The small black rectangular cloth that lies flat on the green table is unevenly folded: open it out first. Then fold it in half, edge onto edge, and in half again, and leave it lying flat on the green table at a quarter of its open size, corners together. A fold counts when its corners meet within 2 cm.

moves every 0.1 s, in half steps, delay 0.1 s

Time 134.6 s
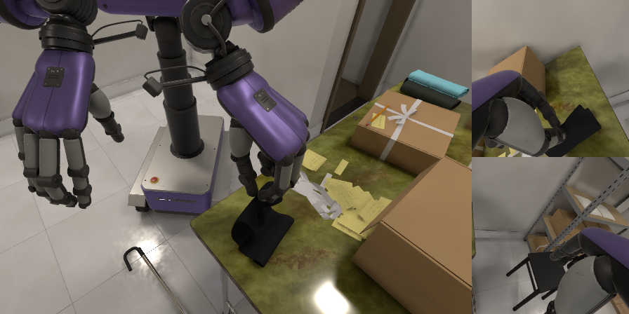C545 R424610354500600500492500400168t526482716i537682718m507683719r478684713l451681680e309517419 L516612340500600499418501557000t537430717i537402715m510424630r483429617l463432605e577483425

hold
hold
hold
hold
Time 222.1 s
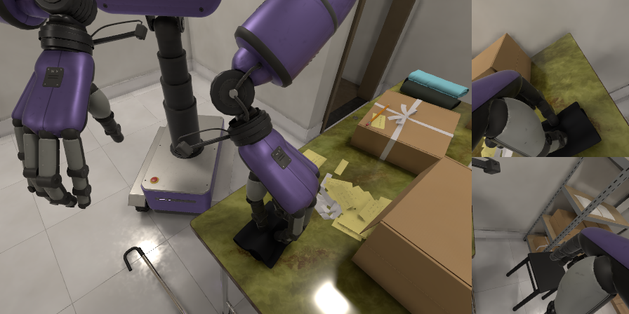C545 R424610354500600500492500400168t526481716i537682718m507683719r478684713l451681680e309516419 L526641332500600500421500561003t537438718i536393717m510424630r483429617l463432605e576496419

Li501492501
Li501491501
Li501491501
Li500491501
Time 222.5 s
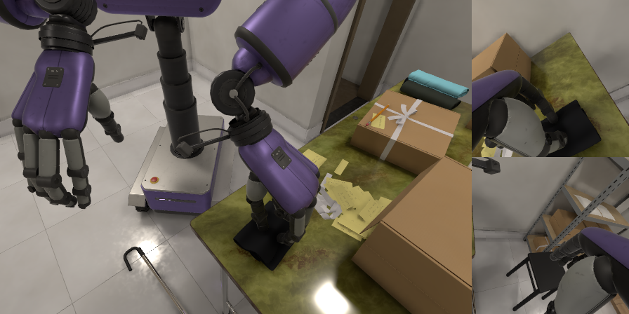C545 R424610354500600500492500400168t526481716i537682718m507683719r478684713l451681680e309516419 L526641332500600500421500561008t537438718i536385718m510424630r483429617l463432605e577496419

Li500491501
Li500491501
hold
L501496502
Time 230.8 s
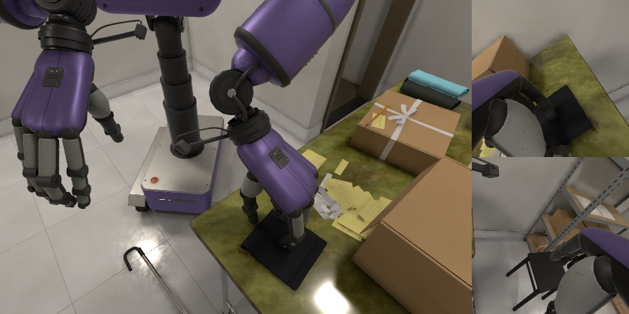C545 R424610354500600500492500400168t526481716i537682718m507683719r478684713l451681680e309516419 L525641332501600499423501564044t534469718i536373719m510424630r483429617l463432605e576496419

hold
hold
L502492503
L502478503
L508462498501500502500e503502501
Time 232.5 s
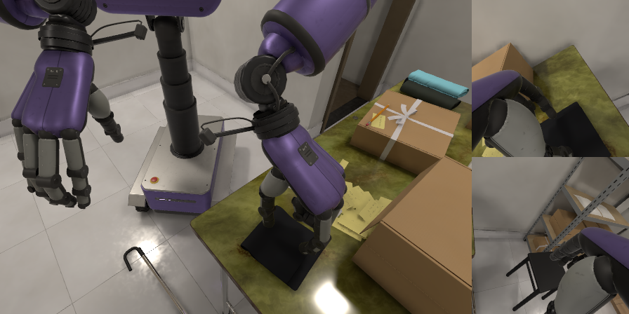C545 R424610354500600500492500400168t526481716i537682718m507683719r478684713l451681680e309516419 L534633325495600495423500564039t534465718i537372720m510426630r483429617l463432605e587494426

Lt501487500m499498507
Lt502484499m499498506
Lt502485499m500498506
Lm500498507
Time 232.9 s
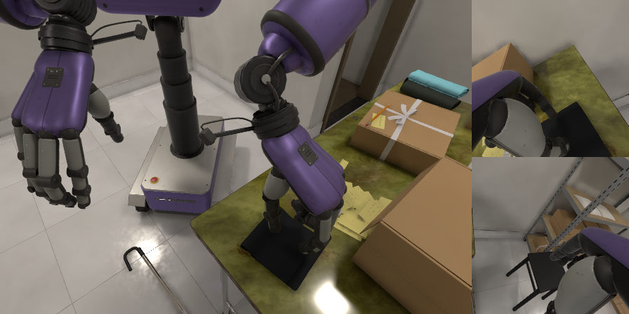C545 R424610354500600500492500400168t526481716i537682718m507683719r478684713l451681680e309516419 L534633325495600495423500564024t536448719i537372720m509423639r483429617l463432605e586494426

Lt501496500m500497507
Lm500497507
Lm500497507
Lm500497506
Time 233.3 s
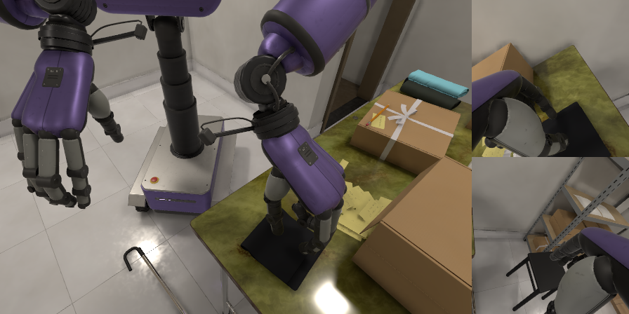C545 R424610354500600500492500400168t526481716i537682718m507683719r478684713l451681680e309516419 L534633325495600495423500564020t537442719i537372720m509419648r483429617l463432605e586494426

Lm500496506
Lm500496506
Lm500505500
Lm500504501
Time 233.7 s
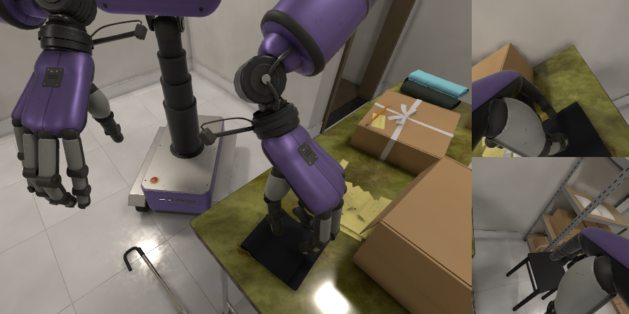C545 R424610354500600500492500400168t526481716i537682718m507683719r478684713l451681680e309516419 L534633325495600495423500564022t537442719i537372720m509415656r483429617l463432605e586494426

Lm499496506
Lm499496507
Lm500495507
Lm500495506
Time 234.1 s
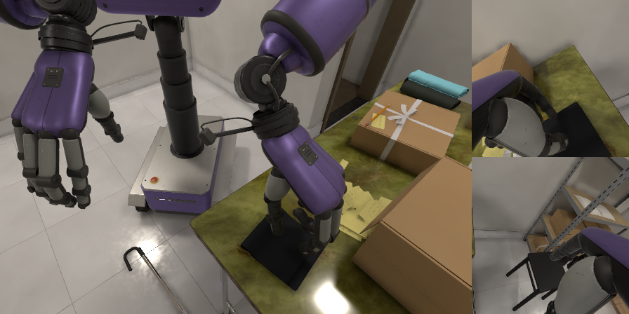C545 R424610354500600500492500400168t526481716i537682718m507683719r478684713l451681680e309516419 L534633325495600495423500564022t537442719i537372720m508415661r483429617l463432605e586494426

Lm500495506
Lm499495506
Lm499494506
Lm499494506
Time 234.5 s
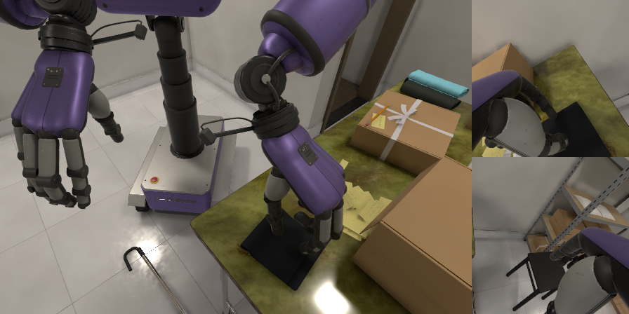C545 R424610354500600500492500400168t526481716i537682718m507683719r478684713l451681680e309516419 L534633325495600495423500564025t537442719i537372720m508409669r483429617l463432605e586494426

Lm499494506
Lm500494506
Lm500493506
Lm501505501
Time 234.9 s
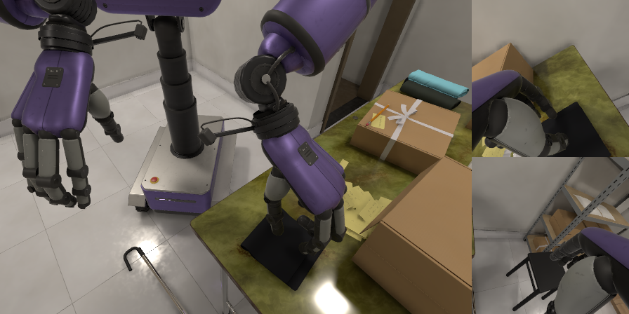C545 R424610354500600500492500400168t526481716i537682718m507683719r478684713l451681680e309516419 L534633325495600495423500564029t537442719i537372720m508401677r483429617l463432605e586494426

Lm501505501
Lm500493505
Lm500493506
Lm500493505
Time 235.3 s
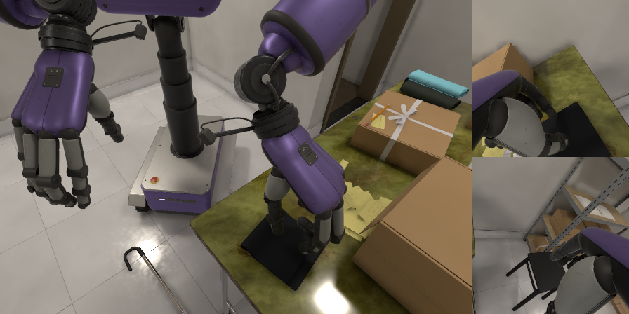C545 R424610354500600500492500400168t526481716i537682718m507683719r478684713l451681680e309516419 L534633325495600495423500564030t537442719i537372720m508398682r483429617l463432605e587494426

Lm500492505
Lm500492505
Lm500492505
Lm500492504
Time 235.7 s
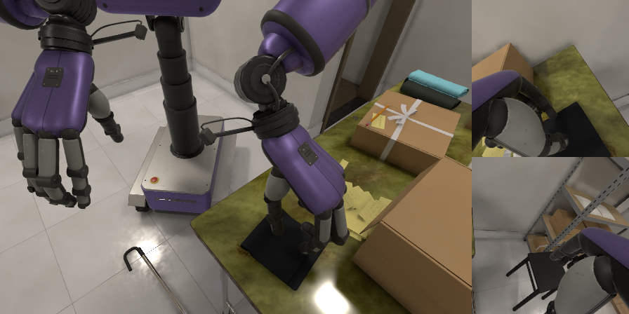C545 R424610354500600500492500400168t526481716i537682718m507683719r478684713l451681680e309516419 L534633325495600495423500564035t537442719i537372720m508389689r483429617l463432605e587494426

Lm500493504
Lm500495504
hold
Lm500498503
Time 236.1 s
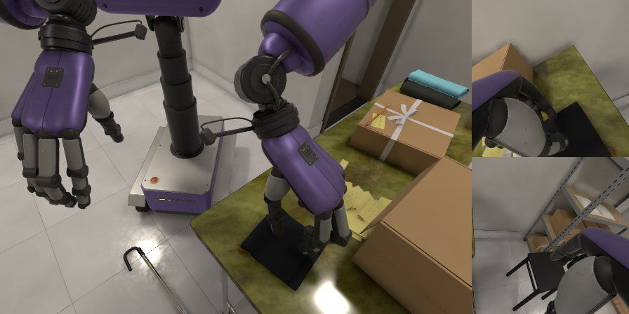C545 R424610354500600500492500400168t526481716i537682718m507683719r478684713l451681680e309516419 L534633325495600495423500564039t537442719i537372720m508381694r483429617l463432605e587494426

Lm499505502
Lm500504502
Lm500497503
Lm500493504
hold
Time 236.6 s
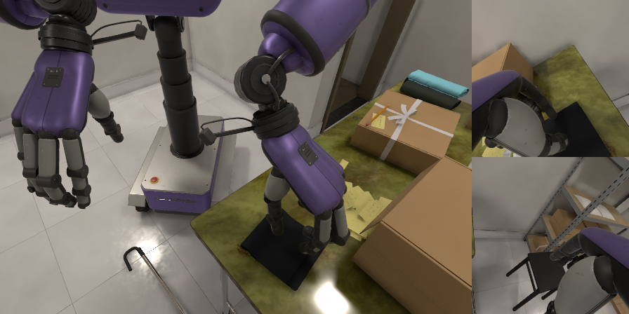C545 R424610354500600500492500400168t526481716i537682718m507683719r478684713l451681680e309516419 L534633325495600495423500564039t537442719i537372720m508381698r483429617l463432605e586494426

Lm500497503
Lm500497503
hold
Lm500497503
Lm500498503
Lm500498503
Lm500498503
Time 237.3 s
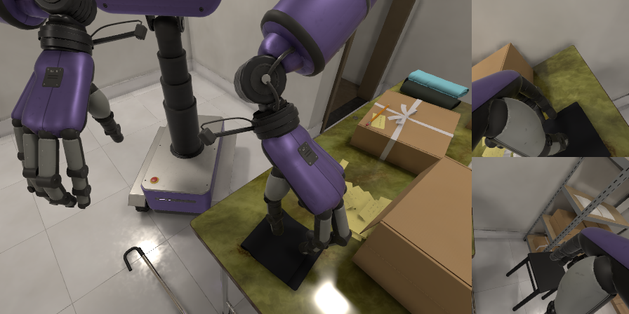C545 R424610354500600500492500400168t526481716i537682718m507683719r478684713l451681680e309516419 L534633325495600495423500564043t537442719i537372720m508373706r483429617l463432605e586494426

Lm500497503
Lm500505502
Lm500497503
Lm500496503
Lm500493503
Lm500495503
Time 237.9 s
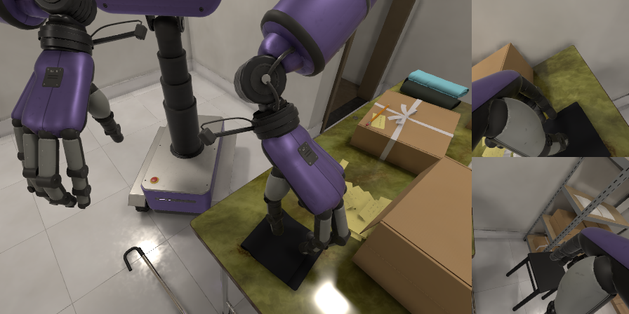C545 R424610354500600500492500400168t526481716i537682718m507683719r478684713l451681680e309516419 L534633325495600495423500564044t537442719i537372720m508370711r483429617l463432605e586494426

Lm500496502
Lm500496502
Lm500497502
Lm500497502
